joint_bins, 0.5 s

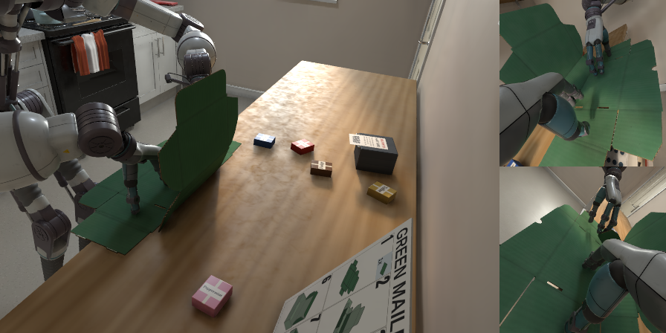R joints 56 52 -42 113 81 -65 -48, 616 -176 871, 18 1 -98, 7 100 3, 116, tips 22 -11 152, 29 120 156, 6 130 155. L joints 66 60 -63 124 56 -38 8, 589 101 887, 15 -19 -97, -57 78 -25, 60, tips 22 -46 153, 34 -127 155, 3 -125 159. Torso joints 477. Base. Camera 1086 -780 1416, -29 80 -52, 92 38 7

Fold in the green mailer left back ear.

128 128 128 129 128 128 128 216 128 128 128 129 131 127 128 128 128 117 164 129 137 157 166 101 129 128 128 128 128 128 128 128 128 128 128 128 128 128
